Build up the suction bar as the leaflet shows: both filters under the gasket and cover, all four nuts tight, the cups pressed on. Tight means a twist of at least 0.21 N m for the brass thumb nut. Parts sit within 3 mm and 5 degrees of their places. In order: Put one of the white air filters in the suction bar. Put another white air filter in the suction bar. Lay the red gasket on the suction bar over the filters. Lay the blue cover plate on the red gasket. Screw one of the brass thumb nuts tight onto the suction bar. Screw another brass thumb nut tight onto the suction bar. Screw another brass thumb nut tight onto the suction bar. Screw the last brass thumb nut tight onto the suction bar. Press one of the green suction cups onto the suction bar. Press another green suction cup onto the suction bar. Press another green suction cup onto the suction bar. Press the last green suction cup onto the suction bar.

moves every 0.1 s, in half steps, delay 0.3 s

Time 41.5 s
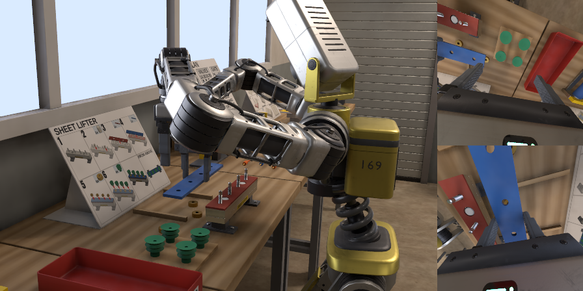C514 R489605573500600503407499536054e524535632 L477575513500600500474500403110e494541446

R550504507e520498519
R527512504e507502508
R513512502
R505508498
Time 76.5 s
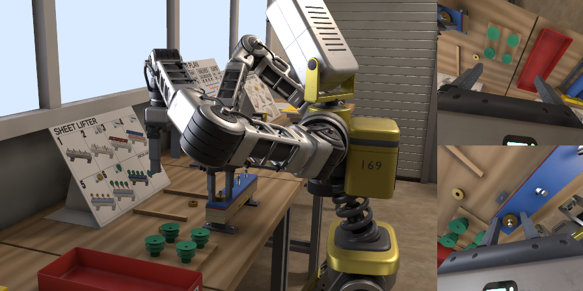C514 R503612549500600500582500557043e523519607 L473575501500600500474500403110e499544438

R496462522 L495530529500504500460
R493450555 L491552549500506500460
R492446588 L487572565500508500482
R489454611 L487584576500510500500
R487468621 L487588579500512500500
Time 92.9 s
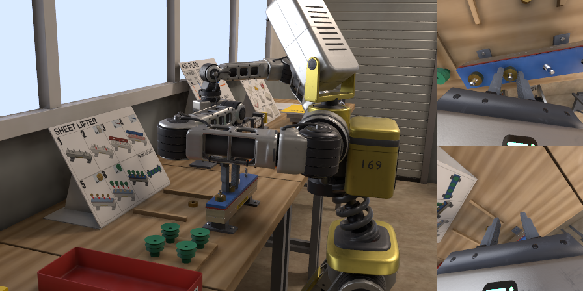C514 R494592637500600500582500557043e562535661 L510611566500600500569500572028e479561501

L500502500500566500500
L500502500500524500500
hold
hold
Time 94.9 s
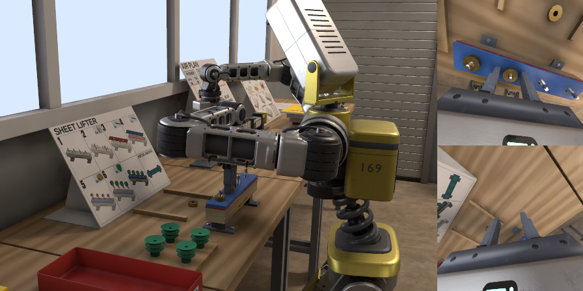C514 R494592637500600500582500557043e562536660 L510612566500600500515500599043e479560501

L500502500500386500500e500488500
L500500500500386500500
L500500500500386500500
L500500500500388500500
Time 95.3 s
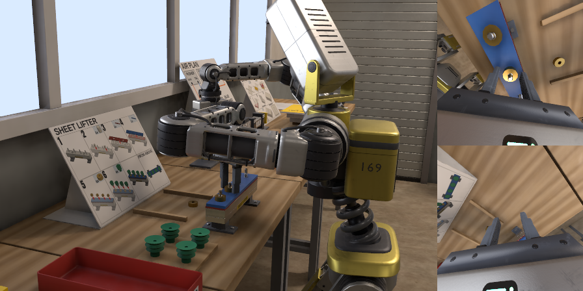C514 R494592637500600500582500557043e562536660 L510612566500600500443500582043e479559501

L499498502500388500500
L500500500500386500500e502488501
L500500500500386500500e501486498
L500500500501386498500e501490498
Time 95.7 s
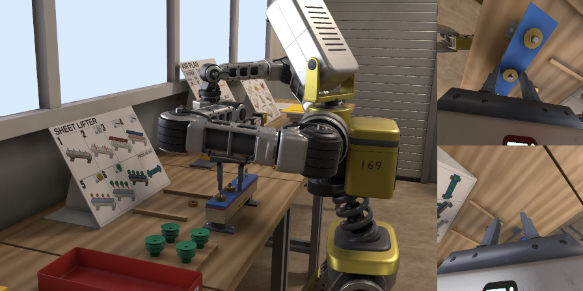C514 R494592637500600500582499557043e562535661 L510612567500600500400500509043e479557501

L500502500501386498500e501490498
L500502500500386500500
L500500500500386500500
L500500500500386500500
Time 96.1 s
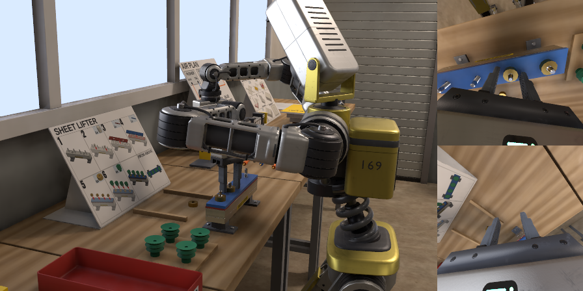C514 R494592637500600500582500557043e562535661 L510612567500600500437500422043e480554501

L500500500500394500473
L500498500500434500500
hold
hold
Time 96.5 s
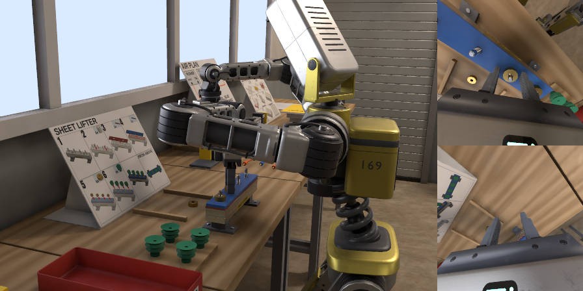C514 R494592637500600500582499557043e562535661 L510612567500600500508500400043e480552501

hold
hold
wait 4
L499496502500548500500e500498500
L499496502500596500500e498502499
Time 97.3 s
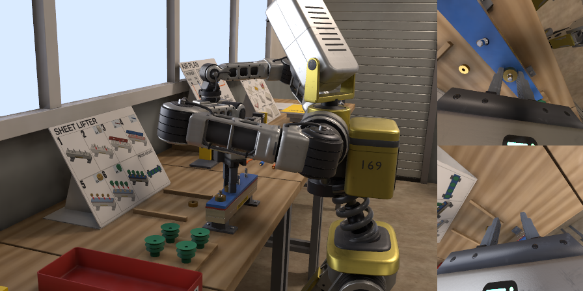C514 R494592637500600500582499557043e562535661 L510612567500600500537500407028e480552501

L499496502500612500500e498508499
L500496500500614500500e498508499
L499496502500614500500e498508499
L499496502500614500500e498508499
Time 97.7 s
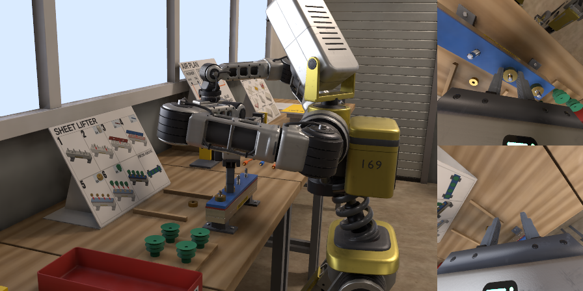C514 R494591637500600501582499557043e562535661 L510612567500600500491500400028e480552501

L499496502500614500500e500508500
L499496502500614500500e500508500
L500496500500614500500e500508500
L500496500500614500500e498508499
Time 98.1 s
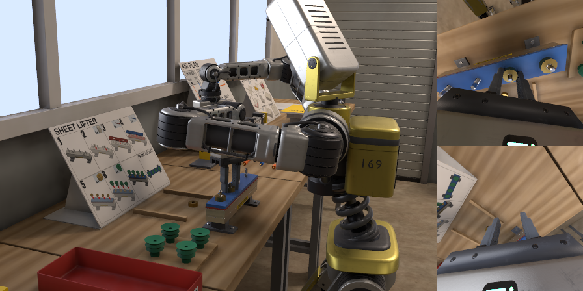C514 R494592637500600501582499557043e562535661 L510612567500600500418500443028e480555501

L499496502500614500500e498506499
L499496502500614500500e500504500
L499496502500614500500e500506500
L499496502500614500500e501506503
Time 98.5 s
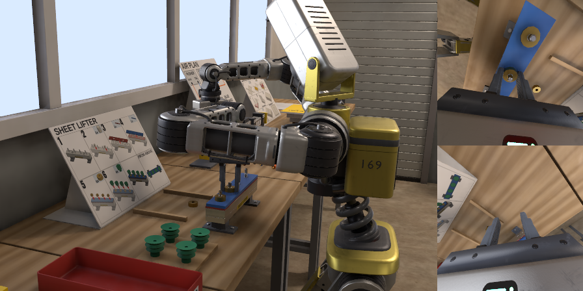C514 R494591637500600500582500557043e562535661 L510612567500600500403500526028e479557501

L499496502500614500500e501504503
L499496502500614500500e501504503
L499496502500614500500e501504503
L499496502500614500500e499506502
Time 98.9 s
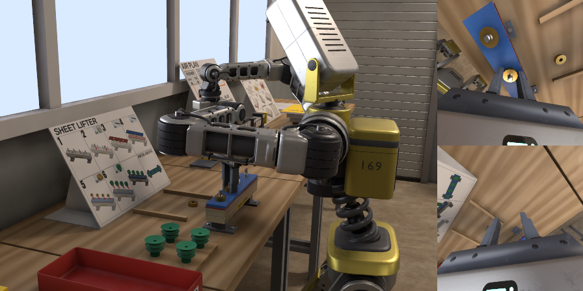C514 R494592637500600500582500557043e562535661 L510612566500600500458500591028e479558501

L499496502500614500500e499506502
L499496502500614500500
L499496502500614500500
L499496502500614500500
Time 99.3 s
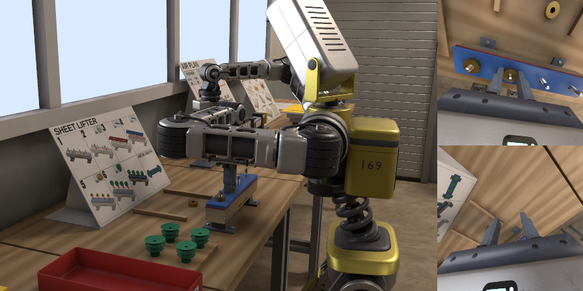C514 R494591637500600500582500557043e562535661 L510612566500600500532500595028e479560501

L499496502500614500500
L499496502500606500500e499498497
L499496502500566500500e500494500
L499496502500524500500e500496500
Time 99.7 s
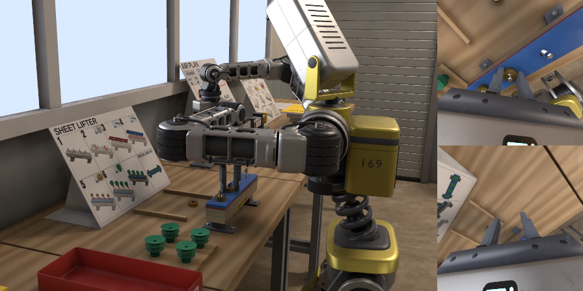C514 R494592637500600500582499557043e562534661 L510612566500600499597500526028e479562502

Le500496500
hold
L499496502500498500515
hold
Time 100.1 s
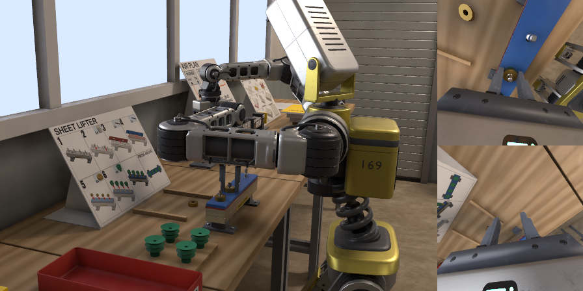C514 R494592637500600500582500557043e562535661 L510612566500600499599500485028e479562502

hold
hold
L501502498500492500500
L500502500500452500500
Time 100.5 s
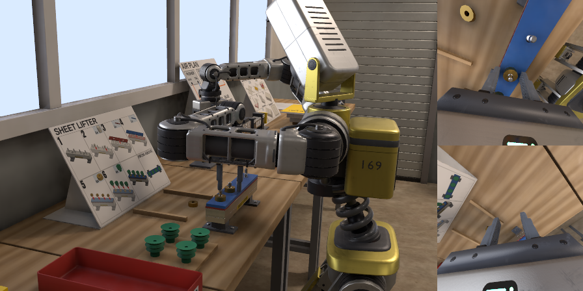C514 R494592637500600500582500557043e562535661 L510612567500600500599500485043e479561502

L500500500500410500500
L500500500500392500500
L501500498500388500500
L501500498500388500500e498490495
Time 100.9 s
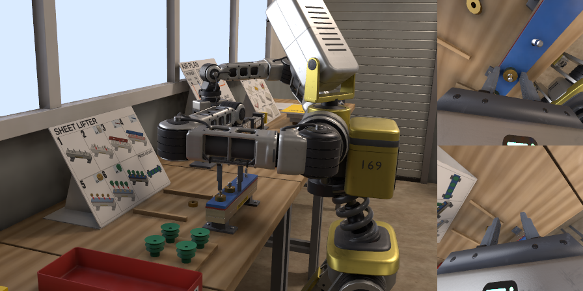C514 R494592637500600500582500557043e562535661 L510612567500600500600500501043e479561502

L500500500500388500500e500488496
L498500499500388500500
L500498500500388500500
L500496500500388500500
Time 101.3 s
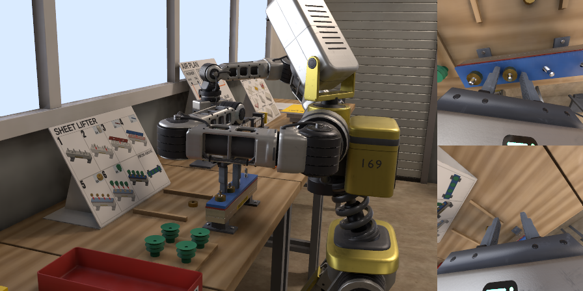C514 R494591637500600501582499557043e562535661 L510612566500600500557500582043e479560501

L502502501500388500500
L500502500500388500500
L500500500500390500500e500488500
L500498500500388500500
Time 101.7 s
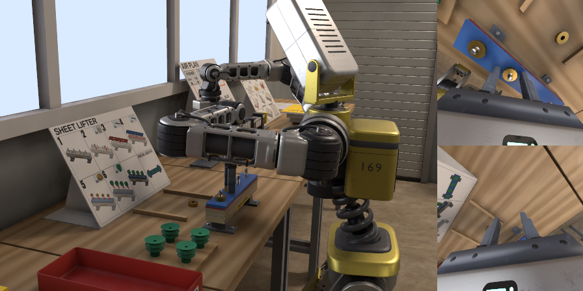C514 R494592637500600500582500557043e562536660 L510612566500600500475500597043e479559501

L502500501500388500500
L503502499498388499500
L501500498500388500500e502490501
L500500500500388500500e501486498
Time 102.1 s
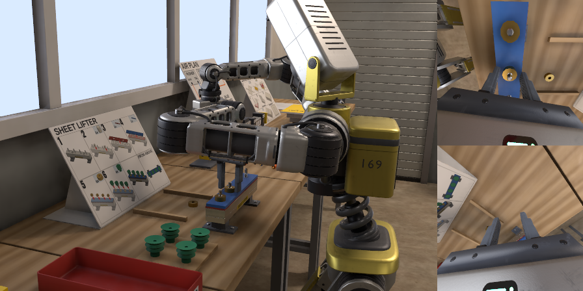C514 R494592637500600501582499557043e562535661 L510612567500600500411499545043e479557501

L500498500500388500500
L500500500500388500500
L500500500500390500500
L499500502500390500500
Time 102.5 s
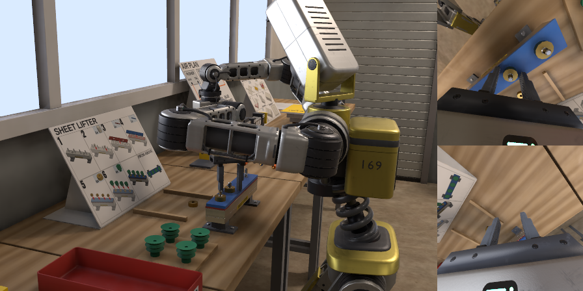C514 R494592637500600500582500557043e562535661 L510612567500600500408500462043e479556501

L499500502500396500473e501488498
L500500500500434500500e500488496
hold
hold
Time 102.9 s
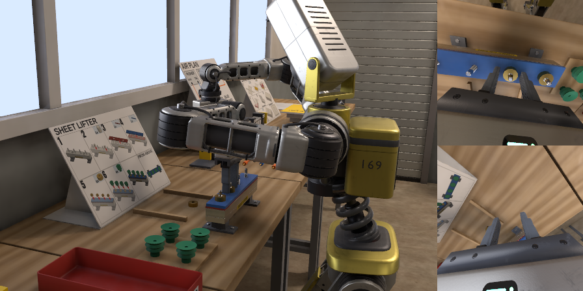C514 R494592637500600500582500557043e562535661 L510612567500600499467499406043e480554502

hold
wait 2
L500500500500548500500
L500500500501594498500
L500500500501608498500
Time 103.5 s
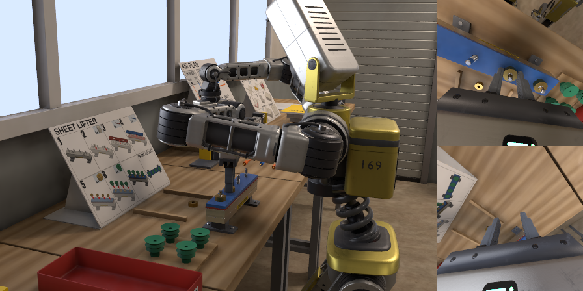C514 R494592637500600500582499557043e562535661 L510612567500600499486499401028e480553501

L500500500500610500500
L500500500502612501500e500504500
L500500500500612500500e499502497
L500500500500610500500e500506500
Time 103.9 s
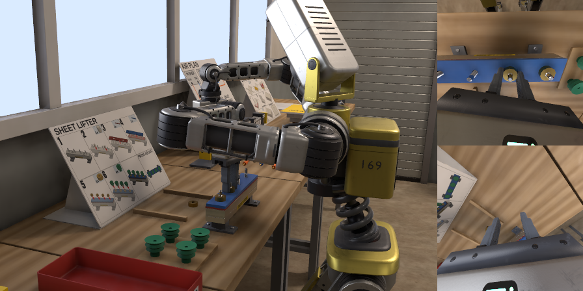C514 R494592637500600500582499557043e562535661 L510612567500600500443500418028e480555501

L500500500500610500500e498508499
L500500500500612500500e499508502
L500500500500612500500e501506503
L500500500500610500500e500506500
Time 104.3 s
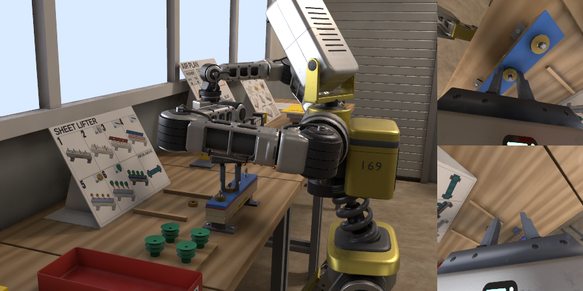C514 R494592637500600500582500557043e562536661 L510612567500600500400500499028e479556501

L500500500500610500500e501506503
L500500500500612500500e500506500
L500500500500606500500e500506500
L500500500500580500500
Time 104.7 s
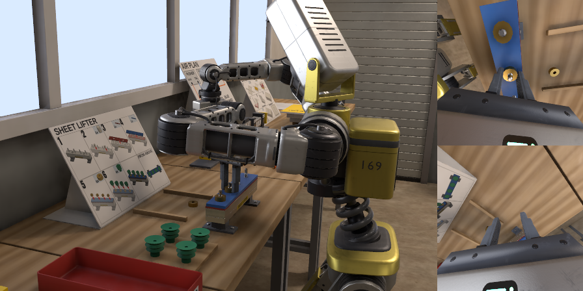C514 R494592637500600500582499557043e562535661 L510612566500600500433500574028e479558501

L500500500500554500500
L499498502500542500500
L499498502500540500500
L499498502500540500500
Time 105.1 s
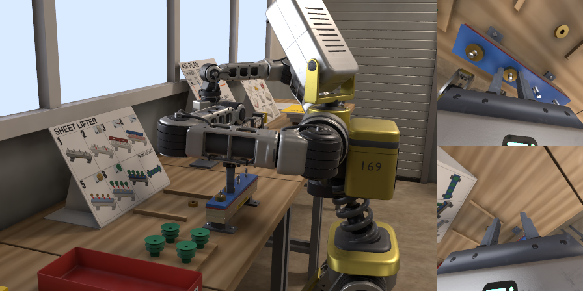C514 R494592637500600500582500557043e562536661 L510612566500600500501500600028e479559501

L499498502500540500500
L499498502500538500500
L499498502500538500500
L500500500500498500500
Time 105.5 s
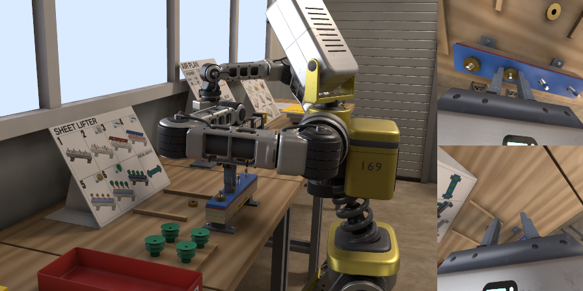C514 R494592637500600500582500557043e562536661 L510612566500600500533500594028e479560501

hold
hold
hold
hold
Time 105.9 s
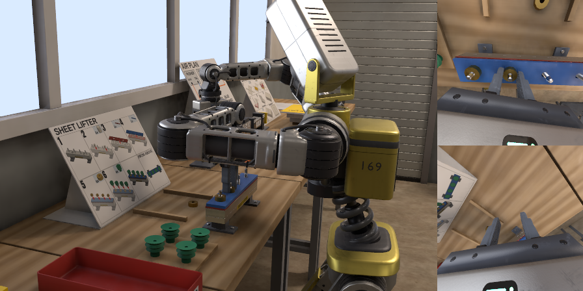C514 R494592637500600500582499557043e562536661 L510612566500600500548500588028e479561501

L500500500500540500500
L500500500500580500500
L500500500500596500500
L500500500500590500500
L500500500500556500500
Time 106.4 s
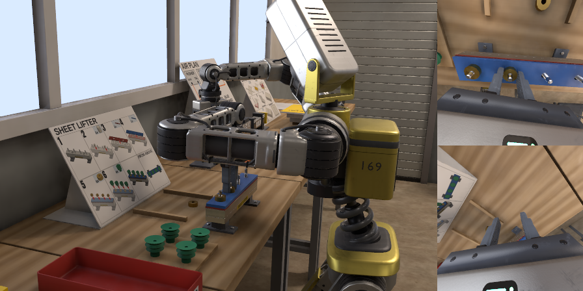C514 R494592637500600500582499557043e562536661 L510612566500600500555500583029e479561501

L500500500500522500500
hold
hold
hold
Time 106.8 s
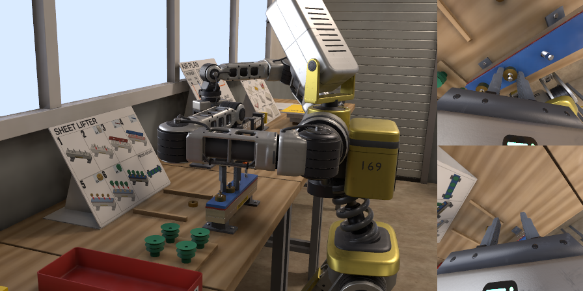C514 R494592637500600500582500557043e562536661 L510612566500600500592500538029e479562502

hold
hold
L501502498
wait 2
L501502498500500500514
hold
L500500500
hold
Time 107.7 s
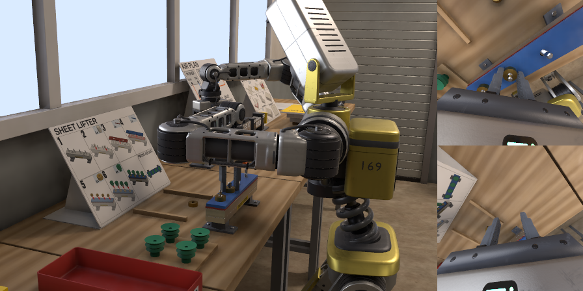C514 R494592637500600500582500557043e562536661 L510612566500600500593500536029e479562501

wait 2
R497508487500484500509 L497480496
R495518475500466500500 L487460489e498474486
R490526462500444500500 L462448468500492500500e496466458
R487530453500426500500 L436442448500484500500
R487532449500412500500 L418448432500472500500
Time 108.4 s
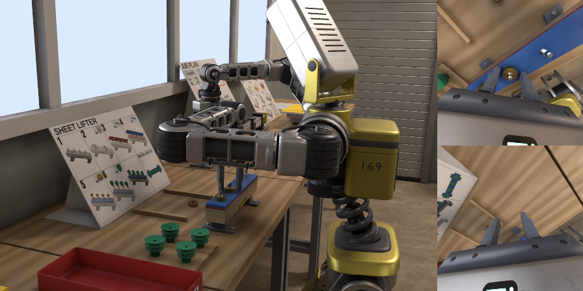C514 R494592636500600500580500561053e562536660 L510610566500600500593500536043e479562501

R487532451499406502500e467504490 L409458423500462500500
R489534454500404500500e468504488 L406468420498458499500
R490532457500404500500e468510488 L403476420498456499500
R487530458500404500500e470514489 L406484424500462500500
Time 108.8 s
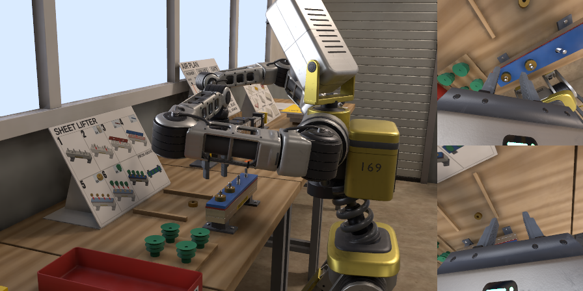C514 R492598628500600501546499589052e555538659 L499600558500600500590500544043e478556487

R489530459500402500500e468512488 L415488428499470502500
R490530457498402499500e468514488 L436494444499482502500
R490530457498404499500e469516487 L457498461
R490534457499404502500e468518484 L479500480
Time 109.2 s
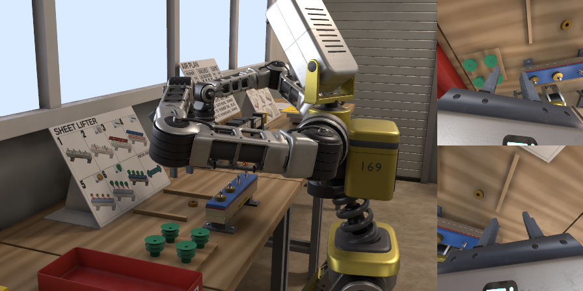C514 R489606617500600501465499594052e548539656 L476593538501600500569499573043e481555468

R489536454499404502500e464518482 L494498495
R488538452500404500500e460520478
R484542452500408500500e458522472 L500502500
R487544455500428500500
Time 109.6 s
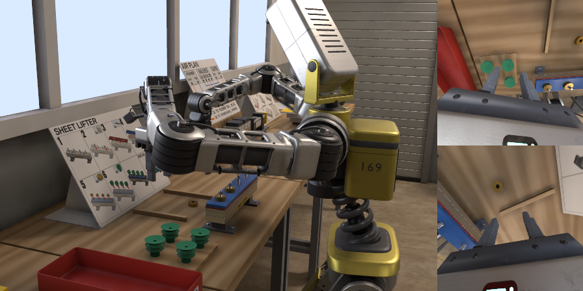C514 R487613607499600500410499545052e541543653 L465592529501600500563500578043e483555461

R489540463500452500500
R495532475500474500500
R496524485
R498514495
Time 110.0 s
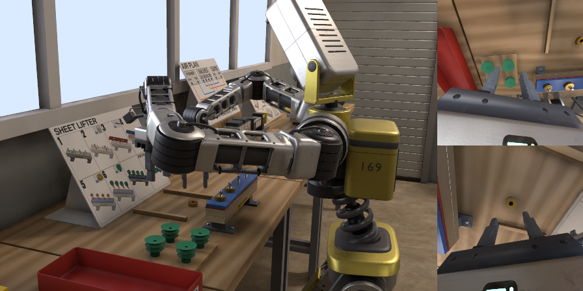C514 R484621598500600500401500485052e531548647 L465592529500600500563500578043e483555461

R498504499
hold
hold
R500508500
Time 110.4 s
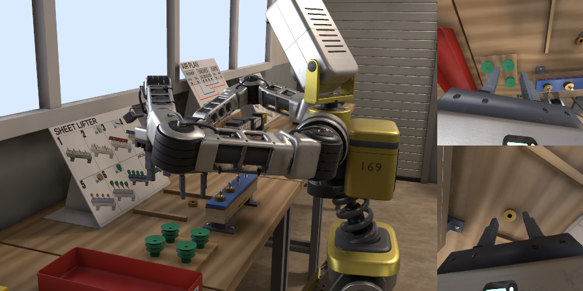C514 R483628593500600500405500469052e528550645 L465592529500600500563500578043e483555461

R500516500
R502518501
R503516499
R501514498
R500512500
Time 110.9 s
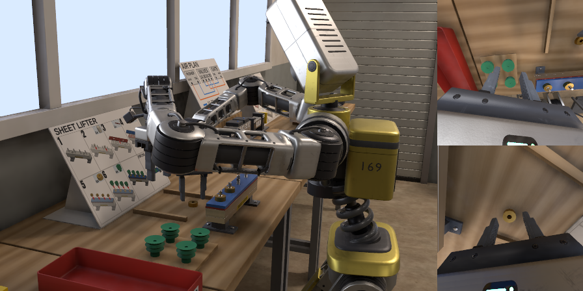C514 R482629593500600500405500469052e527551644 L465592529500600500563500578043e483555461

R500508500
R500504500
R500502500
R500502500500500500464
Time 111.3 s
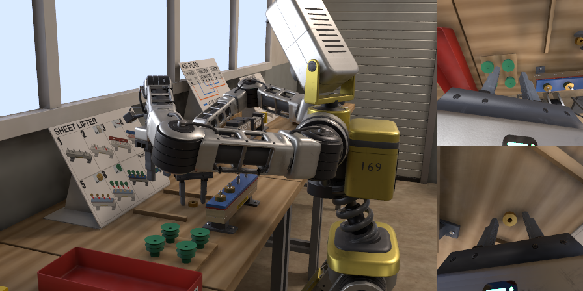C514 R483633593500600500405500469052e527553644 L465592529500600500563500578043e483555462

hold
hold
hold
hold
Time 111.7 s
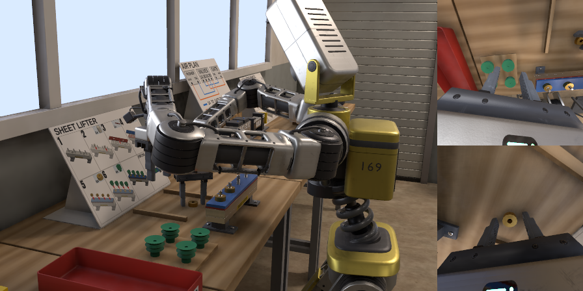C514 R483633593500600500405500469038e527553644 L465592529500600500563500578043e483555461

hold
R505480498500486500500
R513460496500468500500
R524442492500444500500
R535434488498422499500e522466513
R547432486498410499500
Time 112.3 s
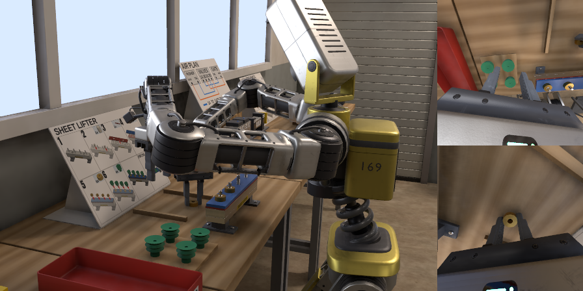C514 R483632593500600500406500465028e527553645 L465592529500600500563500578043e483555461

R556436486500404500500
R558442487500402500500
R559446485501402498500e521478511
R564446485501404498500e521476508
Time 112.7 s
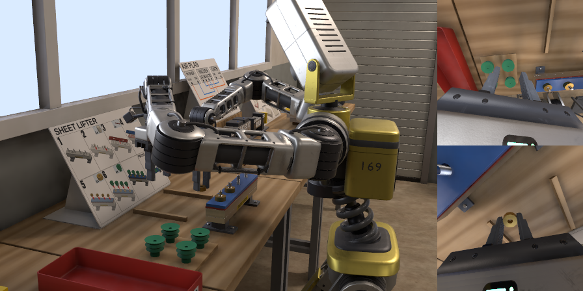C514 R489620591499600499431499427028e532546648 L465592529500600500563500578043e483555461

R569450483500410500500e521482508
R565468486500434500500e516490508
R553488488501460498500e509494504
R530506493501482498500
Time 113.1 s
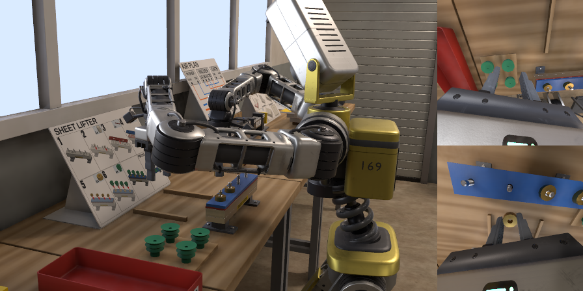C514 R504605587500600499509499400028e538541651 L465592529500600500563500578043e483555461

R511514496
R504510497
hold
hold
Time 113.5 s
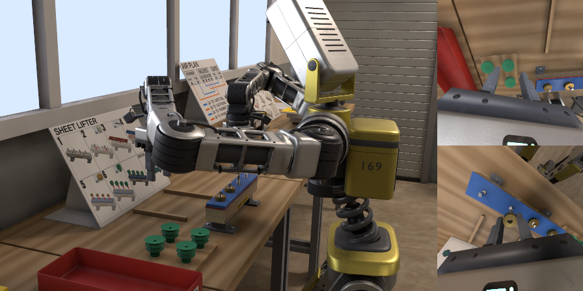C514 R515601584500600500542500409028e540540652 L465592529500600500563500578043e483555461

hold
R500504500
R502508501
R502510501
R500510500
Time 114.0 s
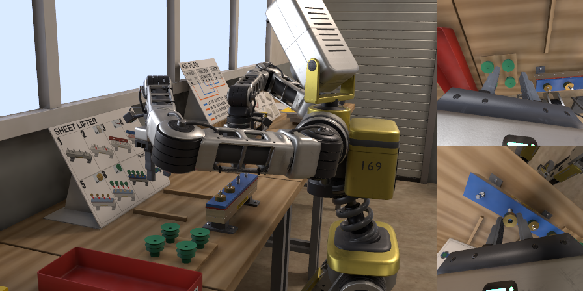C514 R516603584500600500542500409028e540540652 L465592529500600500563500578043e483555461

R500510500
R502508501
R500508500
R500510500
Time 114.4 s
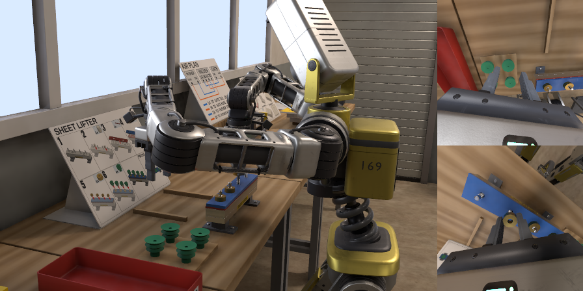C514 R516605584500600500542500409028e539542652 L465592529500600500563500578043e483555461

R501510498
R501510498
R502510501
R500510500
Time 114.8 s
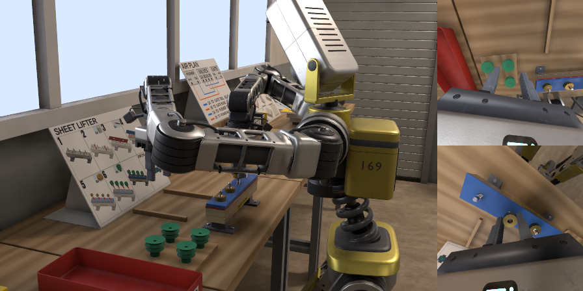C514 R516607584500600500542500409028e539543652 L465592529500600500563500578043e483555461

R500510500
R500510500
R500510500
R500510500
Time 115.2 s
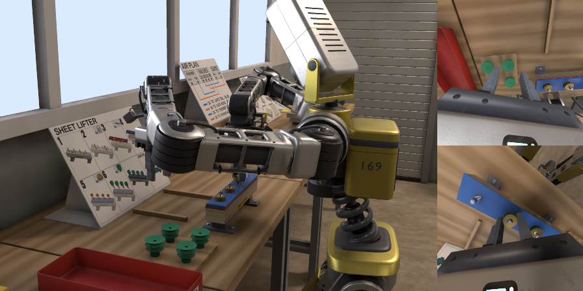C514 R516609584500600500542500409028e538544652 L465592529500600500563500578043e483555461

R500510500 L500500500
R500500500
hold
hold
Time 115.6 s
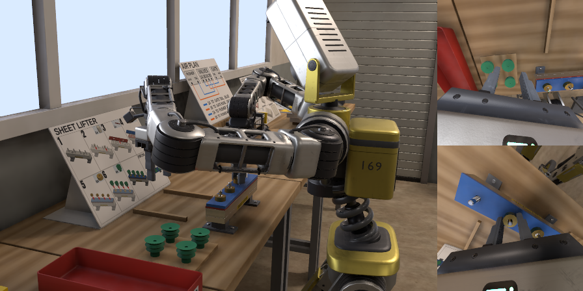C514 R516611584500600500542500409028e538545652 L466592529500600500563500578043e483555461

hold
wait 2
R501500498500546500500
R501500498500594500500
R501500498498608499500e504486497
